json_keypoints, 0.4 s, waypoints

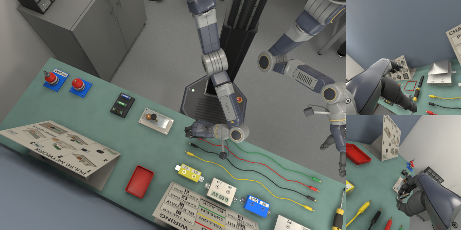R 466 -120 99, -1 -38 -93, -3 -93 38, 17, tips 15 29 124, 24 62 126, 6 60 125, -10 42 56, -22 42 51. L 506 382 323, 46 19 -87, -80 -33 -50, 96, tips 15 12 123, 21 -106 124, 4 -106 125, -13 -107 122, -28 -104 102. Base. Camera 768 -118 1181, -33 -9 -94, -23 97 -2
{"right": {"points": [467.1, -74.2, 210.3, 466.6, -102.5, 92.2, 465.6, -136.8, 106.3], "thumb": [14.7, 28.7, 124.3], "index": [23.8, 61.9, 125.8], "middle": [5.7, 59.7, 125.2], "ring": [-10.0, 42.4, 56.1], "little": [-21.8, 41.7, 51.0]}, "left": {"points": [450.1, 359.2, 426.4, 459.1, 363.2, 293.5, 552.0, 401.3, 351.6], "thumb": [15.0, 12.0, 123.1], "index": [21.1, -105.7, 124.2], "middle": [4.0, -106.2, 125.3], "ring": [-12.6, -106.9, 121.5], "little": [-28.2, -104.4, 102.2]}, "base": [0.0, 0.0, 0.000]}

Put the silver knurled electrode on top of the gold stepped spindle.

{"right": {"points": [470.9, -108.4, 359.3, 486.2, -145.1, 245.5, 494.1, -163.9, 254.9], "thumb": [16.3, 41.5, 120.4], "index": [22.5, 55.0, 123.2], "middle": [5.5, 53.8, 122.6], "ring": [-10.1, 42.6, 56.0], "little": [-21.4, 41.7, 50.9]}, "left": {"points": [450.1, 359.1, 426.4, 459.1, 363.3, 293.5, 552.0, 401.3, 351.6], "thumb": [15.0, 11.9, 123.1]}, "base": [0.1, 0.0, 0.000]}
